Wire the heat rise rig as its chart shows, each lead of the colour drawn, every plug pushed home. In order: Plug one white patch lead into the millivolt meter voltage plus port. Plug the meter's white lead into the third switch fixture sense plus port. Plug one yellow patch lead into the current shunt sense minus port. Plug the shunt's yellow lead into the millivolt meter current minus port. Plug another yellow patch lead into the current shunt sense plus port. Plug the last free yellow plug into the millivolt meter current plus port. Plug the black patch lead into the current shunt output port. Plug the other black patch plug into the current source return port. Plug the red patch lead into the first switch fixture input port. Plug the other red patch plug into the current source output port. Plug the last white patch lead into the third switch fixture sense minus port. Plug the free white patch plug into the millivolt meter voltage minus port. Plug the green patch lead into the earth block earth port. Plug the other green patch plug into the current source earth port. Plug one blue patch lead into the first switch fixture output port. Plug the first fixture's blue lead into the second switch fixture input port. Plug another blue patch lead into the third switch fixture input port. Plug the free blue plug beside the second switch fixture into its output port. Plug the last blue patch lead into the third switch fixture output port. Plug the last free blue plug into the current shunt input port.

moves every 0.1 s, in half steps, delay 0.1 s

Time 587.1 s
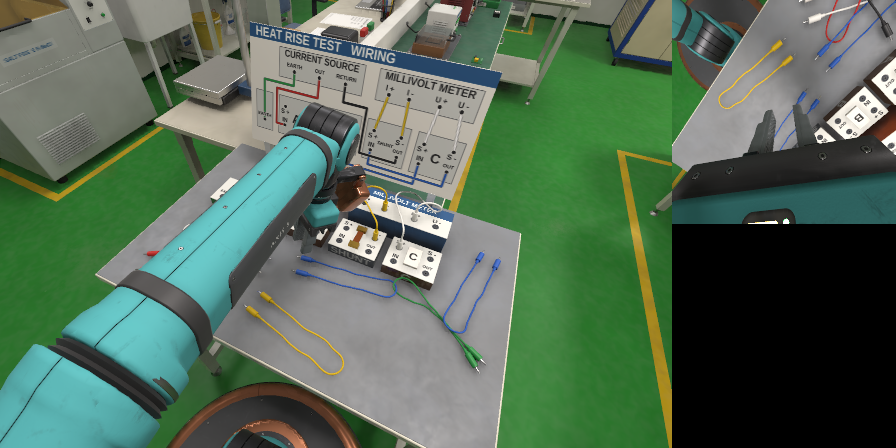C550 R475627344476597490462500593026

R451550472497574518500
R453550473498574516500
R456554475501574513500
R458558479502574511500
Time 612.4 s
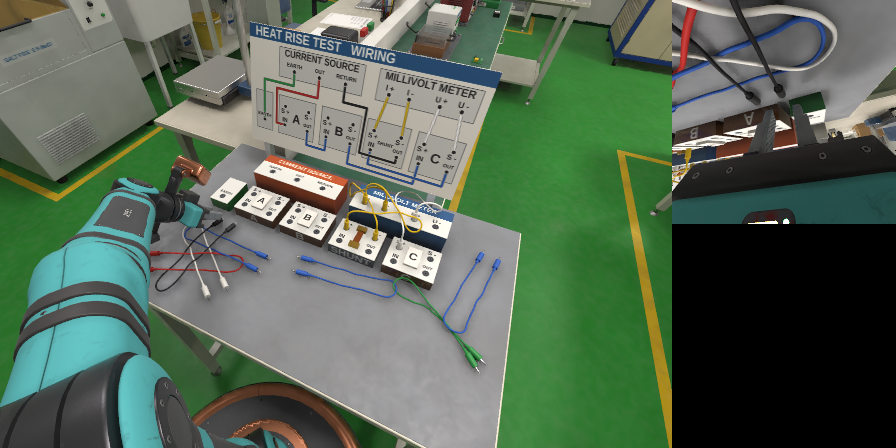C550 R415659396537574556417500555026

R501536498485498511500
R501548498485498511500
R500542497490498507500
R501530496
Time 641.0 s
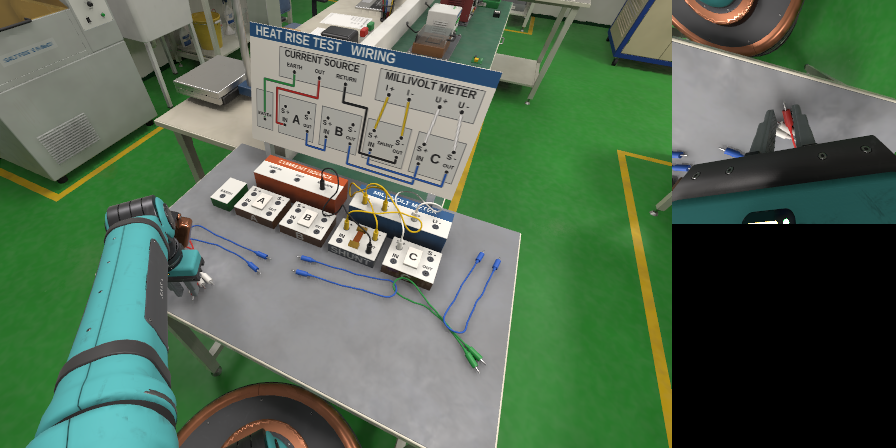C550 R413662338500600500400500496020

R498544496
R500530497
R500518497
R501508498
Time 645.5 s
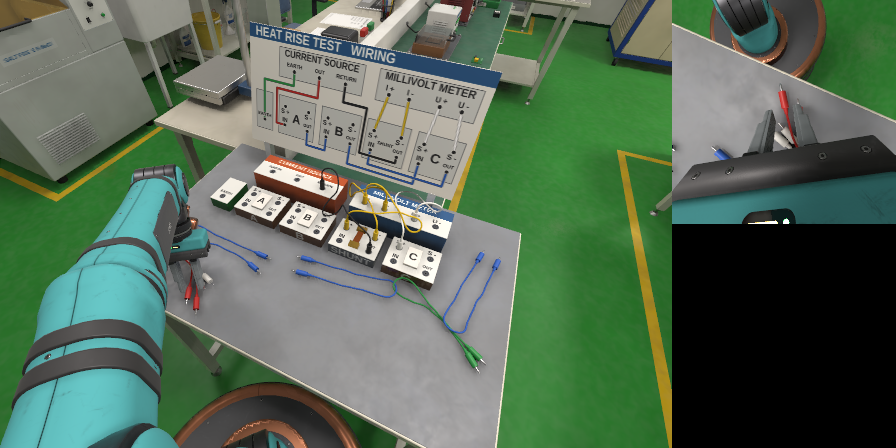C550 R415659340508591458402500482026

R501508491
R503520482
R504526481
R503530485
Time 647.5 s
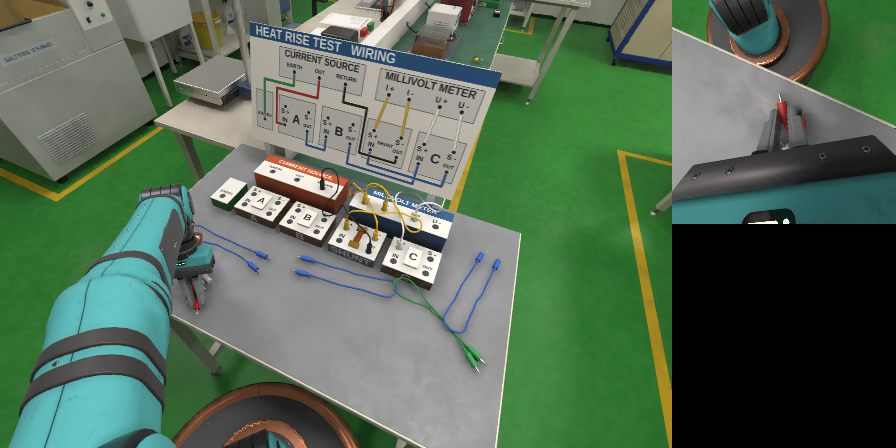C550 R416667335508590458402500482012

R469422512502504501500
R464410516503506500500
R464408516504508501500
R470428510
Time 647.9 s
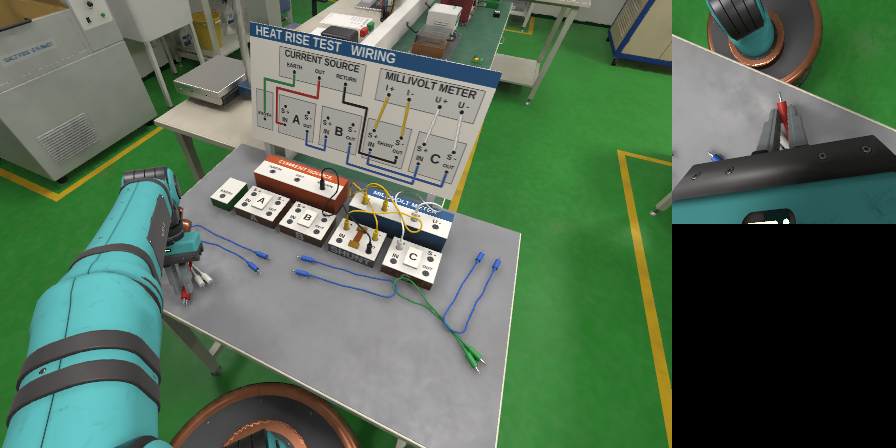C550 R411655338507591460401500484012

R481454506
hold
hold
hold
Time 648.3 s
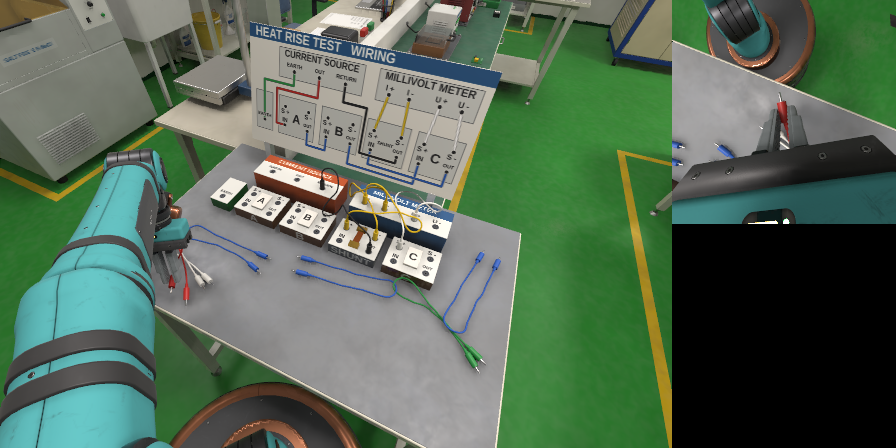C550 R408649339506592460401500486012

hold
hold
hold
R502498497
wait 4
R482458507504504501500
R465418514512508501500
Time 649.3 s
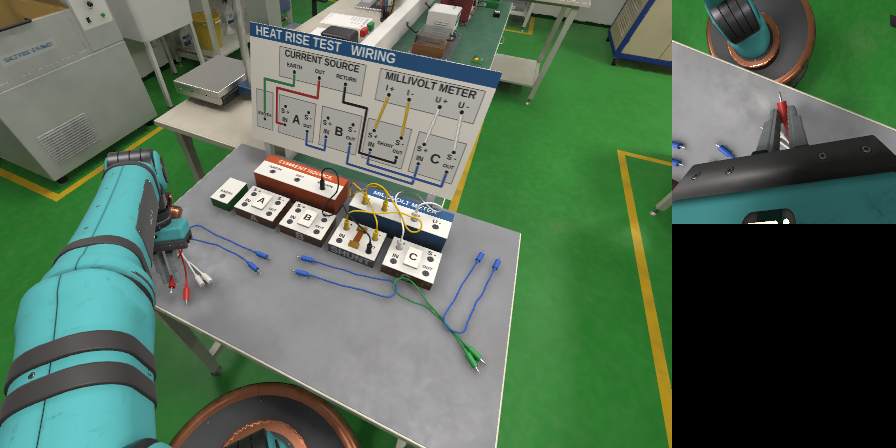C550 R408649339506592460401500486012

R451376519520512503500
R448354517525512503500
R451342516532512504500
R455336514538512503500
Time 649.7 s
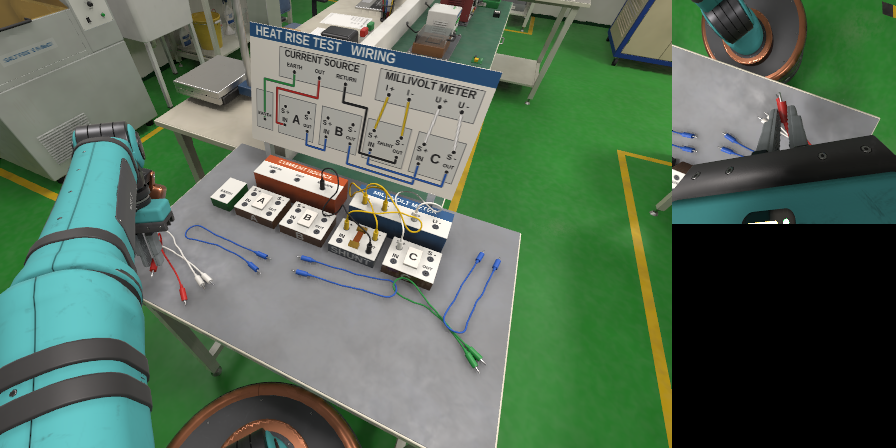C550 R401630342503595470400500492012

R462334512545512503500
R469332509551512505500
R473334510556510504500
R477338511560510502500
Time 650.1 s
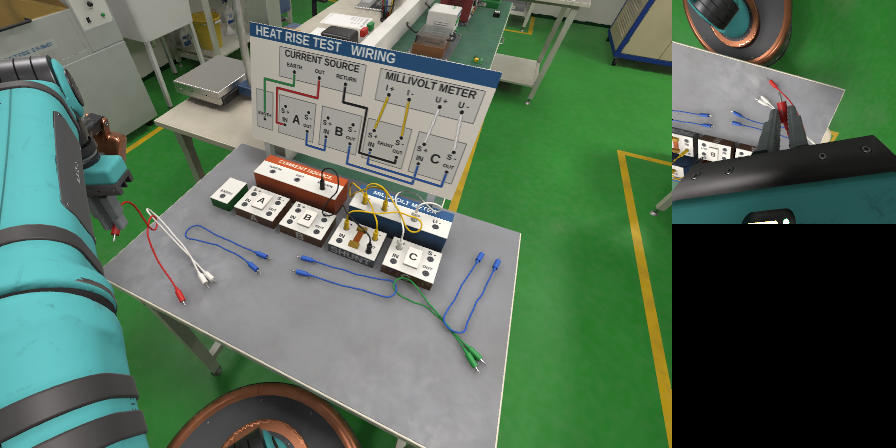C550 R395604344500600494400500498012

R481344509564508500500
R484350508569508501500
R488354503573506499500
R489362502573506499500
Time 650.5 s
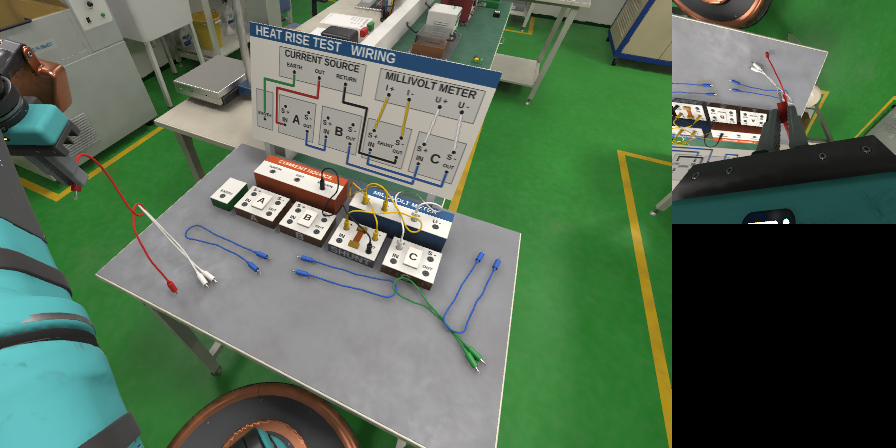C550 R392579346501596529400500503012

R491380499566504498500
R493402500556502499500
R496430499541500498500
R497454498528500498500
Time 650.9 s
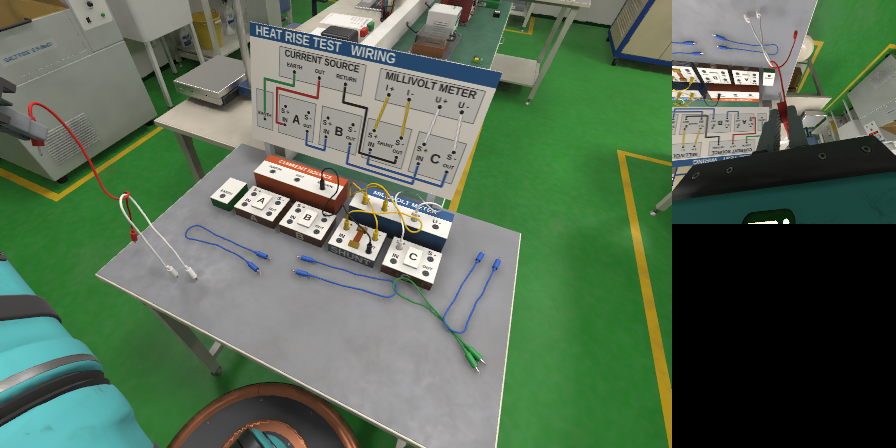C550 R391561346503580560400500506012

R498474499
hold
hold
R500498497
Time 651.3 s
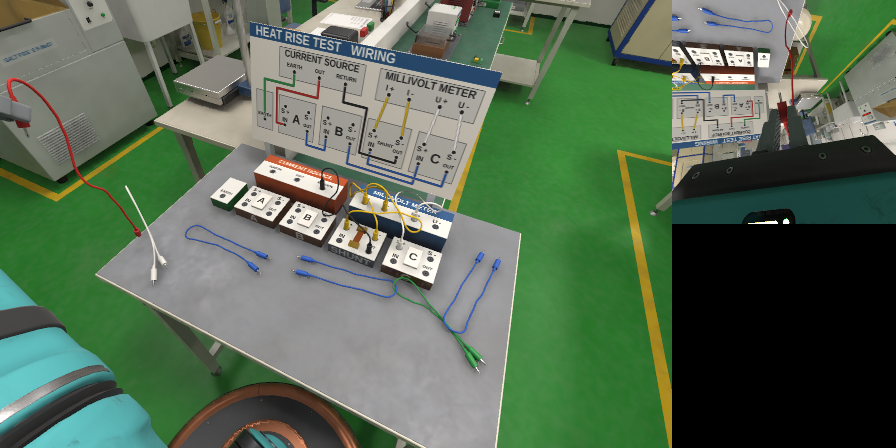C550 R390557346504574567400500505012

hold
hold
hold
hold
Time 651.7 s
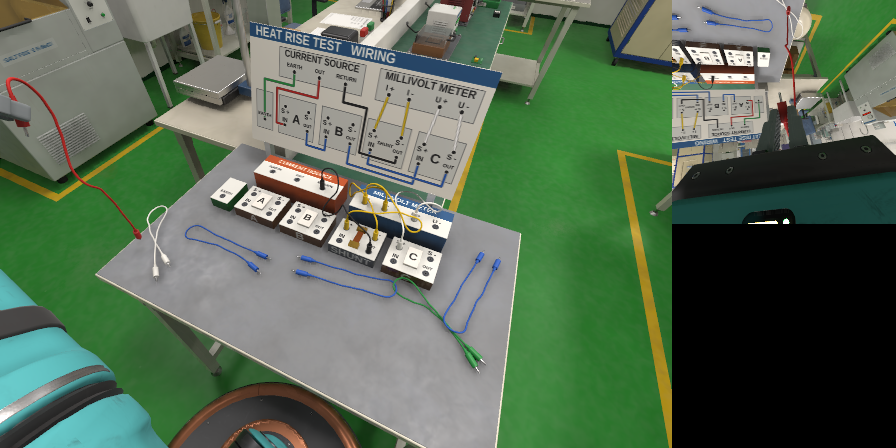C550 R390557346504574567400500505012

hold
R498500496
hold
hold
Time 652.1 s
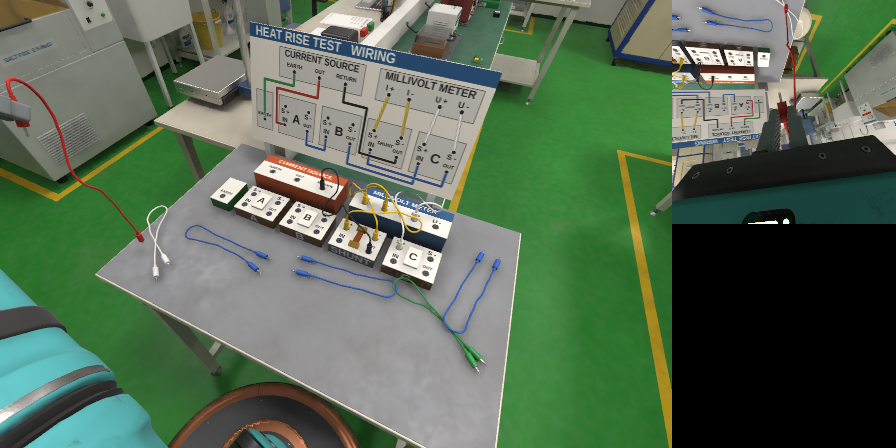C550 R390557346504574567400500505012

hold
hold
hold
R517492487503504500500
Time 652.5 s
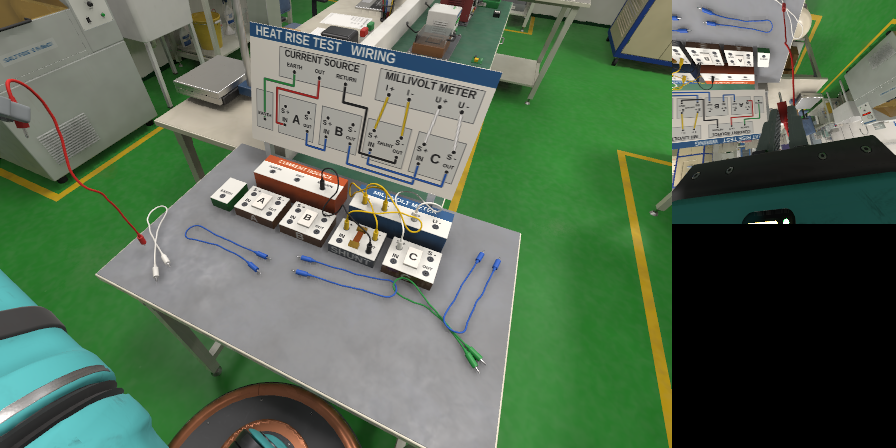C550 R390557346504574567400500505012

R539488474504508501500
R571492450507514500500
R598504433508520499500
R619528419510524497500
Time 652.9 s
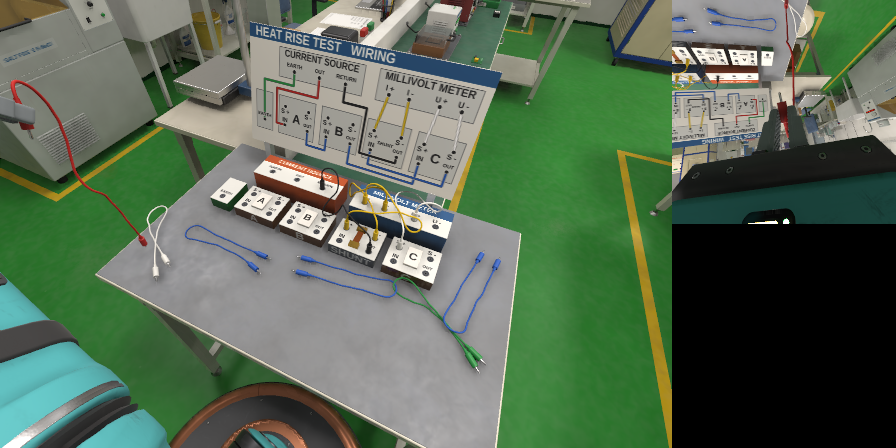C550 R397556342507572569401500510012

R630550414510528497500
R635572418510528497500
R629588428510530497500
R616610456511530495500
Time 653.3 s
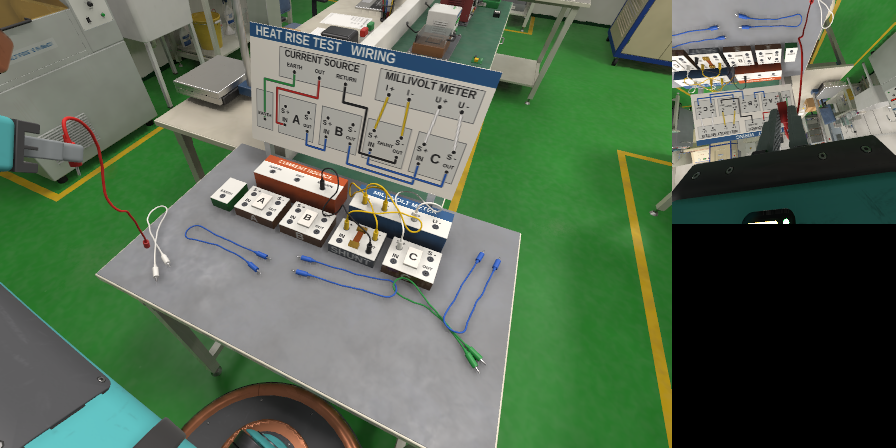C550 R418564329518568571403500525012

R596626491511528495500
R558624540508522496500
R520612581508516496500
R491604610508512496500
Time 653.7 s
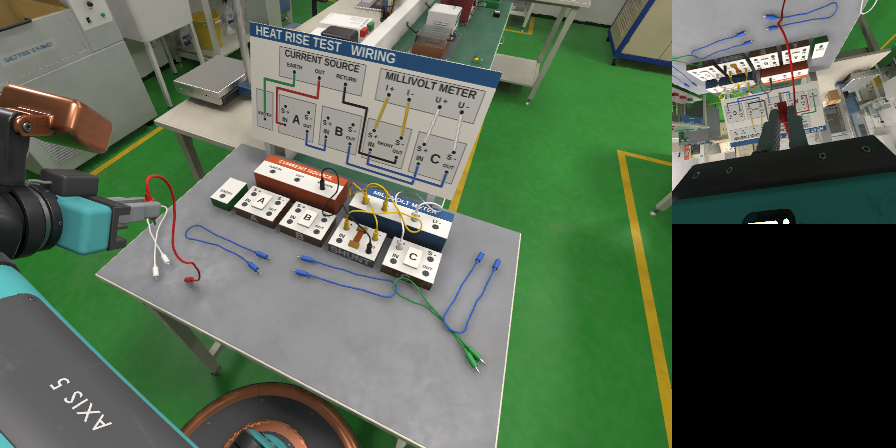C550 R433583328529564571408500538012

R481602625511510495500
R482604633512510494500
R485602635513510492500
R489604638513512492500
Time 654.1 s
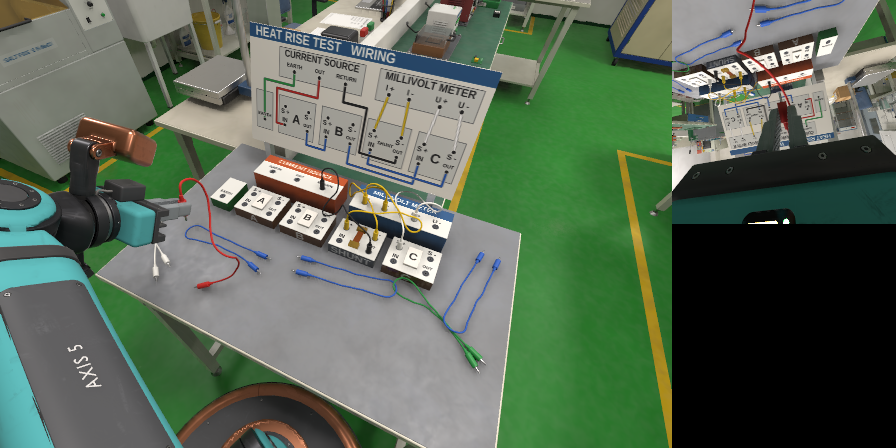C550 R431600348536559572410500544012

R490606639513512492500
R493608638515512493500
R497610636513512492500
R501610634513512492500
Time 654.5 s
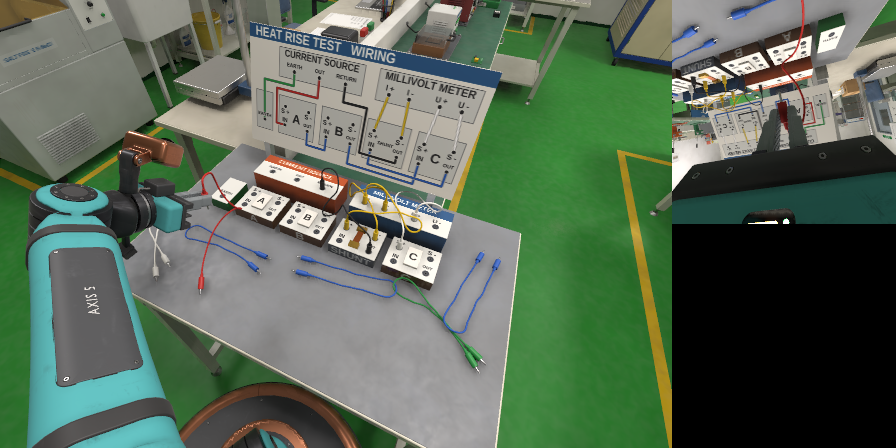C550 R430617370543552573414500551012

R501608634513510492500
R505610632512510494500
R507612629510510493500
R510602609
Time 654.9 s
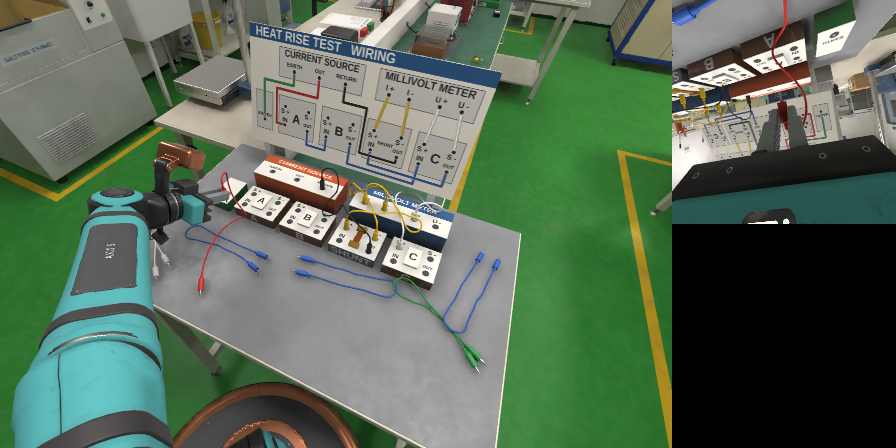C550 R431635391550546574417500556012

R513586584505504496500
R511560553
R509540529
R503522512
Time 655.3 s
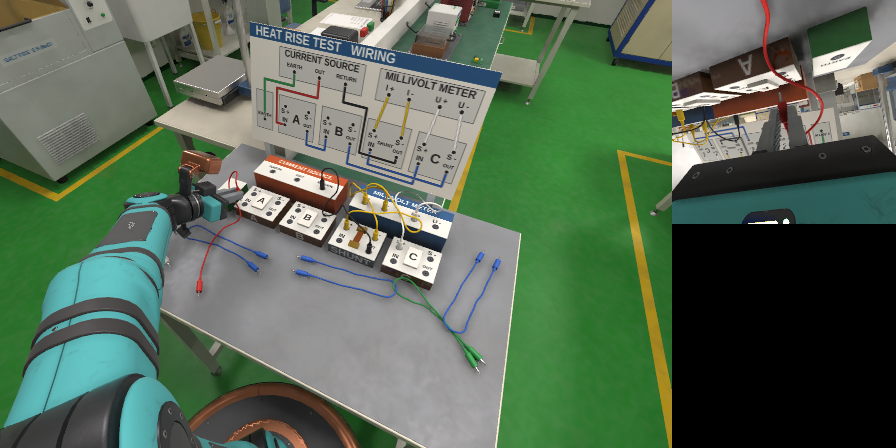C550 R432649405553543573419500558012

R502510504
hold
hold
hold
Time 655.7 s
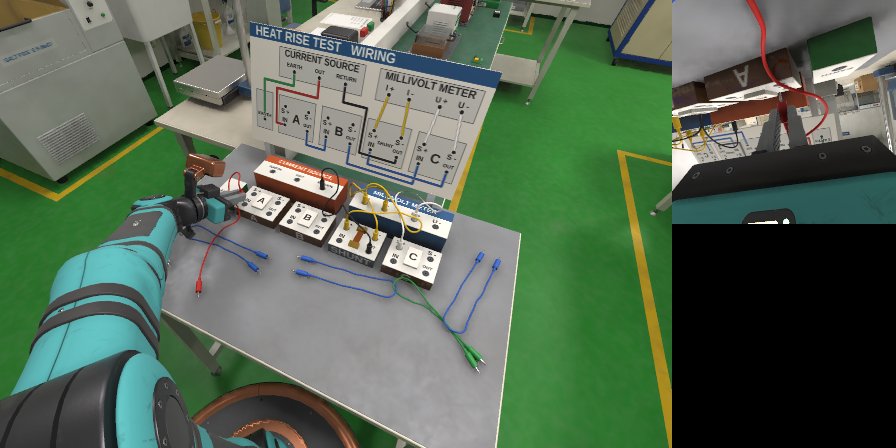C550 R433651406553543573419500558012

hold
hold
R501496498
hold
R503496500
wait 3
R498506499
R498514499
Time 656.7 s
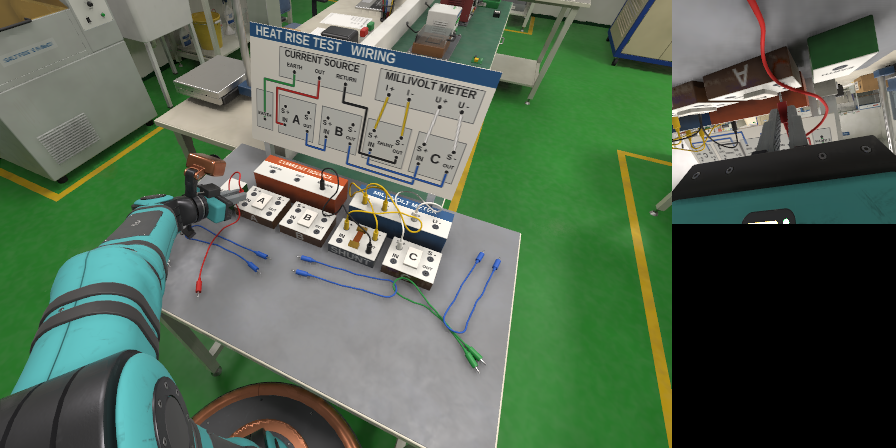C550 R433651406553543573419500558012

R498518499
R498516499
R498510499
R500506500
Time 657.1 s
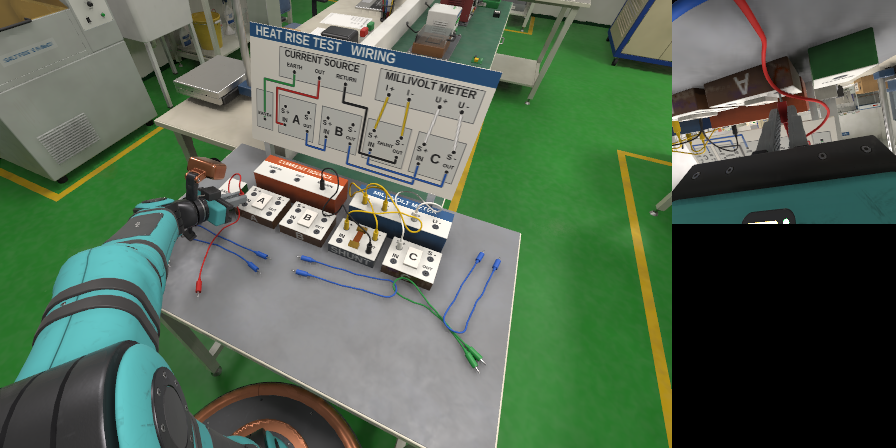C550 R433654406553542574419500558012

R501504498
R504504498
R502504497
R501504498
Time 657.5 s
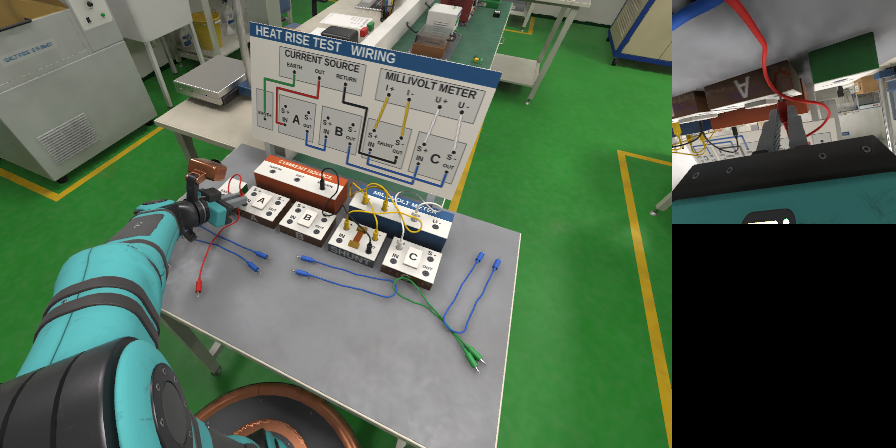C550 R433655406553542574419500558012

hold
hold
hold
R501506498
R500512500
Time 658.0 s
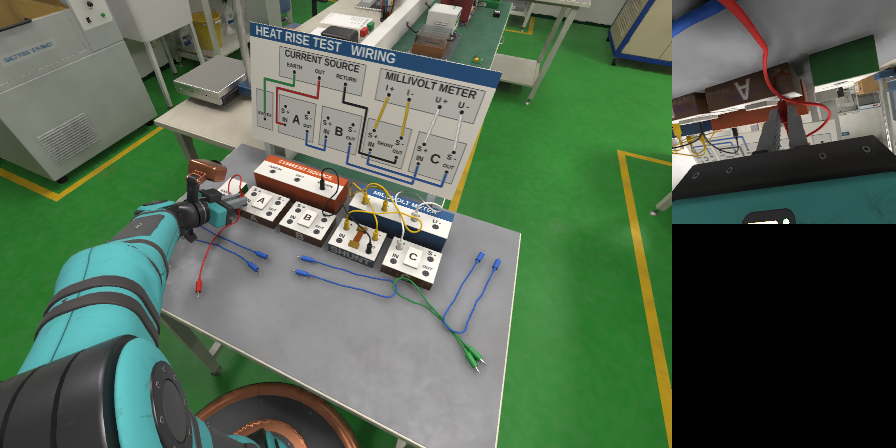C550 R433655406553542574419500558012

R500518500
R500522500
R500520500
R500512500
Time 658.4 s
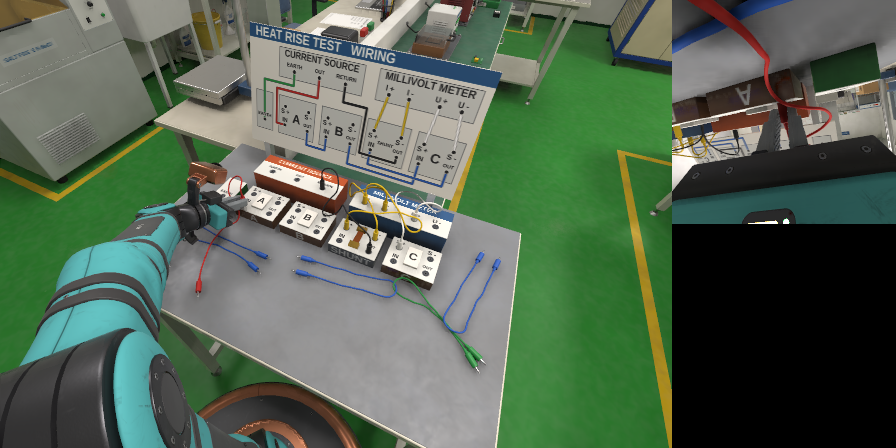C550 R432657406553541574419500559012

R500506500
R500498500
hold
hold
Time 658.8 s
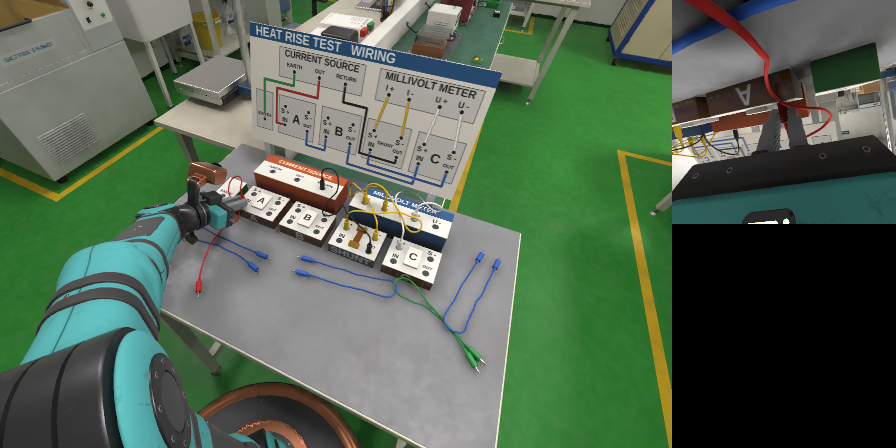C550 R433657406553542573419500559012

hold
R500498500500500500514
hold
hold
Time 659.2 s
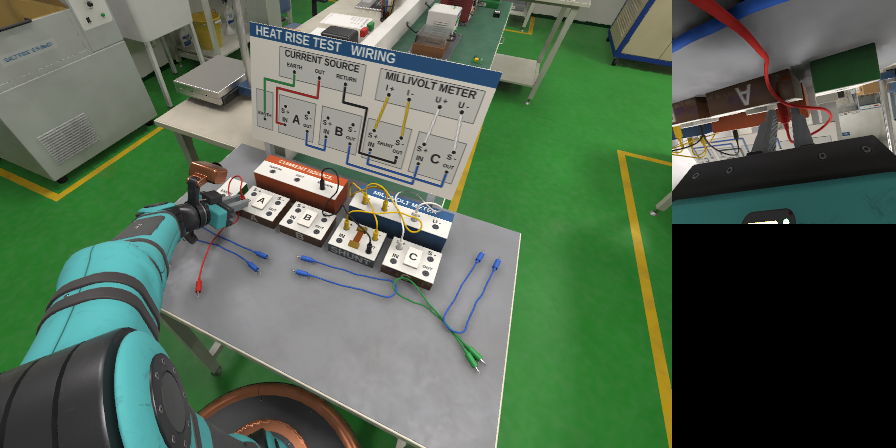C550 R432657407553542573419501559026

hold
R499494494
R487484478
R470468456
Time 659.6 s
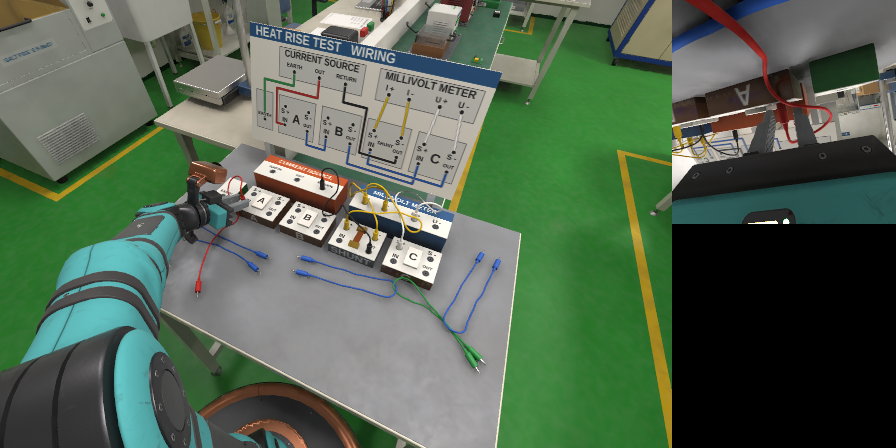C550 R432657406553542573419501559026

R450448426499498502500
R436430404494496505500
R444416410479488515500
R458408425463480523500
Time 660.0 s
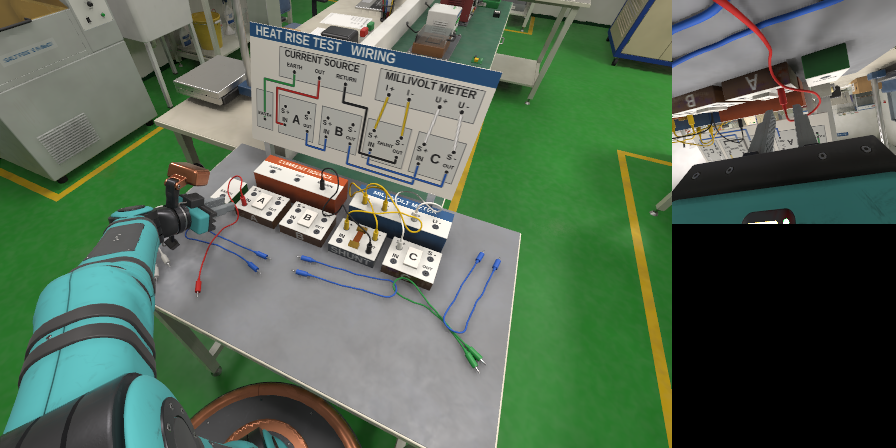C550 R423647393551546573418501557026

R478408439450472531500
R486412441445468531500
R488424435442466532500
R488438429440464528500
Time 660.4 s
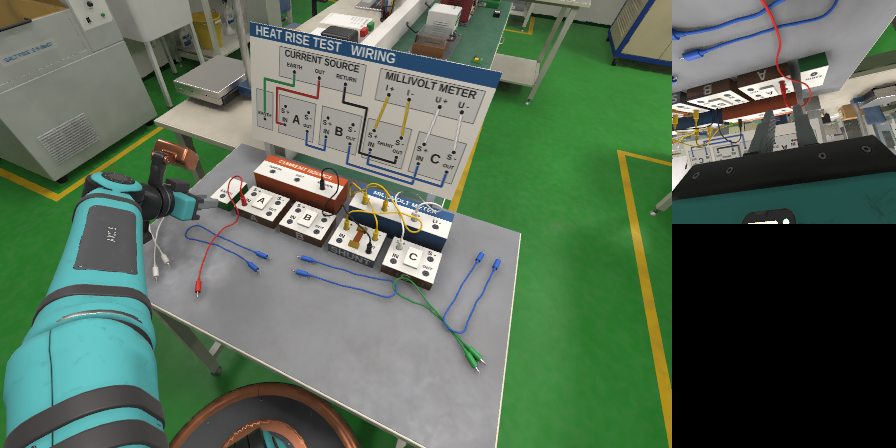C550 R420634383531572562410501543026

R487458423437464526500
R487476419436464523500
R486494418436464520500
R487510419434464516500
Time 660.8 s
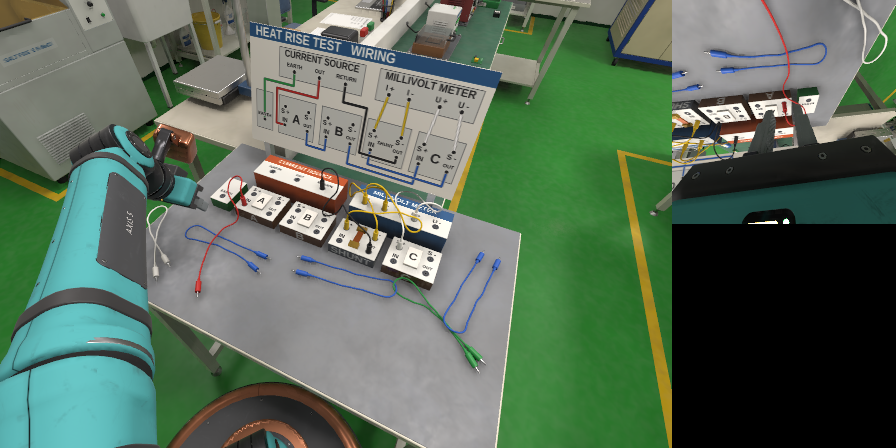C550 R418629371510592537403501525026

R489524420433466513500
R492540422431466509500
R495552429432466505500
R496564438432466502500
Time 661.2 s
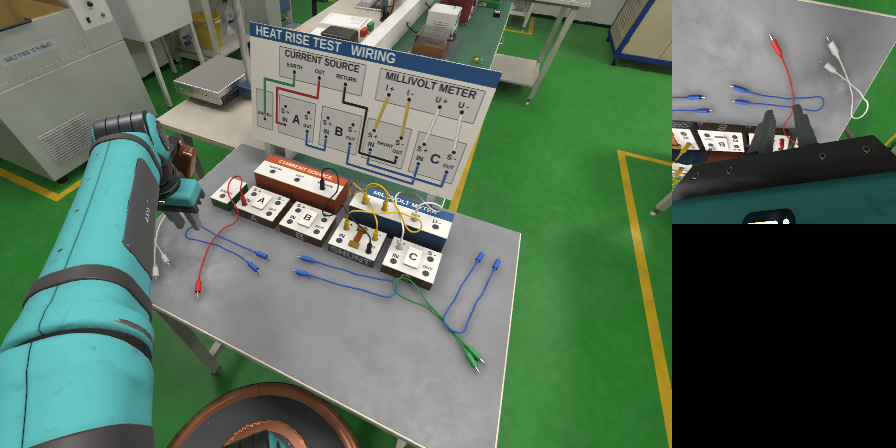C550 R416634359500600503400500505026

R496578445431466496500
R496590455433468493500
R498594466444474491500
R500590476458482494500
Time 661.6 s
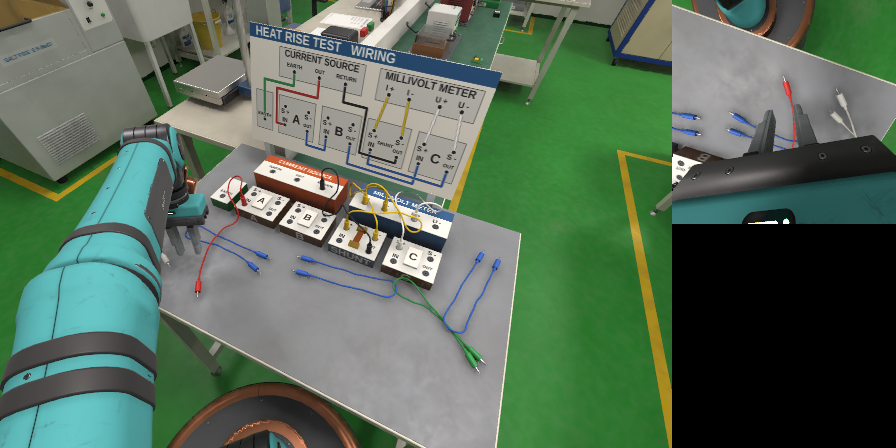C550 R415647352504595468401500487026

R501574481475490497500
R502556487
R501534491
R502518494
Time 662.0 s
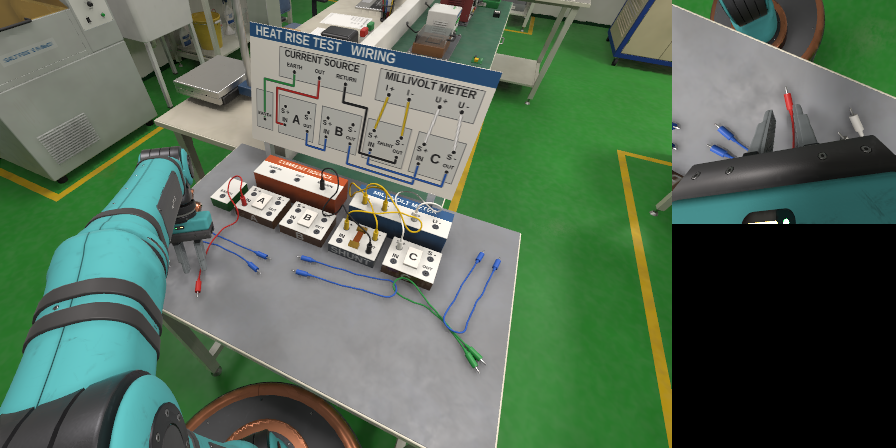C550 R416658349507591458402500482026

hold
hold
hold
R495510494
R491522489498500499500
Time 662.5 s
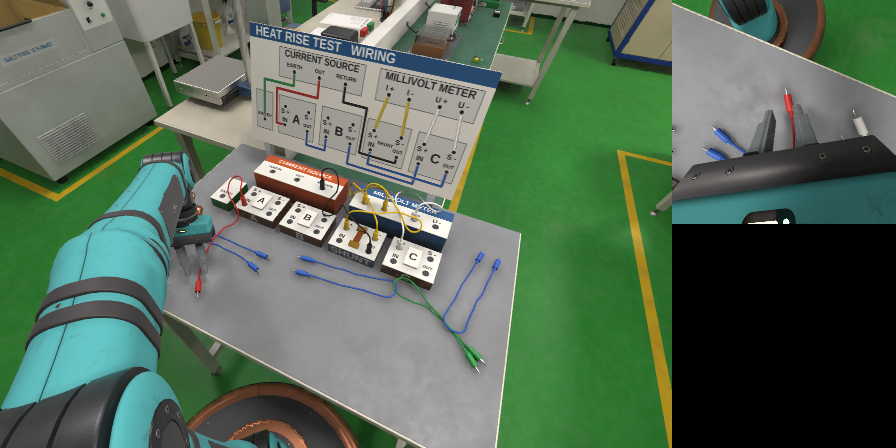C550 R416659349507591458402500482026

R491532486
R494534488
R498534486
R502532484
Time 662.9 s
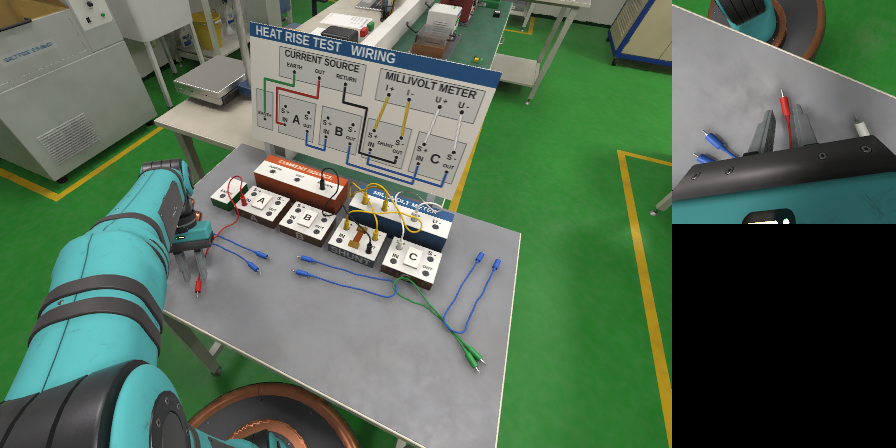C550 R414664347508590457402500482026

R502524487
R501516488
hold
R501502496
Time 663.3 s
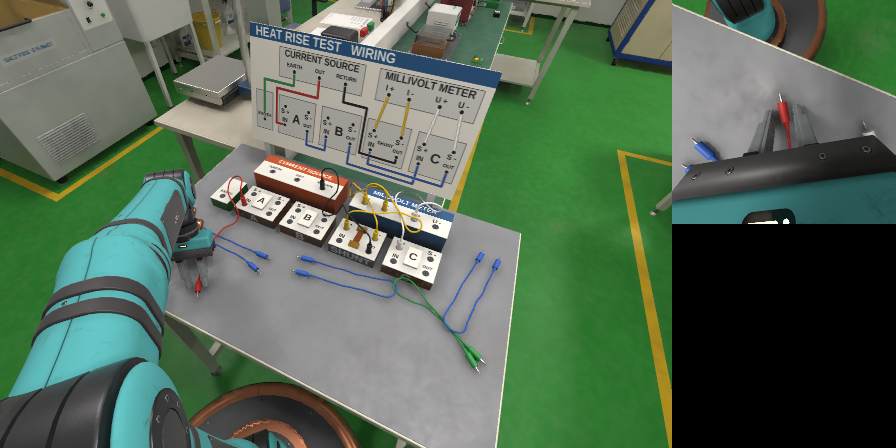C550 R414668346508590457402500482026

hold
hold
R501498498500500500474
hold
hold
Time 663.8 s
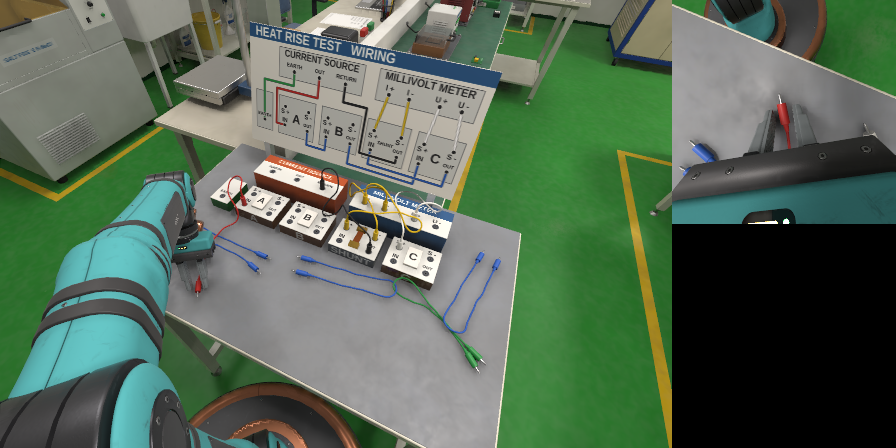C550 R414668345508590457402500482012

hold
R501488498
R503468500
R506442505509504501500
R512416514520510503500
